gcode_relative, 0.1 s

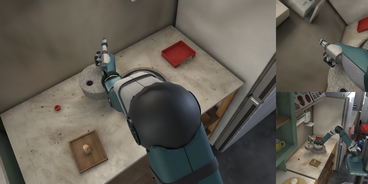R 720 -268 223, 98 20 -4, 19 -95 -26, 0, tips 65 96 80, 21 38 62, 4 40 57. Base. Camera 214 19 789, 39 -40 -83, -76 -64 -5

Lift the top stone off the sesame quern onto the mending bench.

G91 G1 X12.9 Y13.9 Z-10.3 A-0.2 B-0.1 C1.1 S0.0
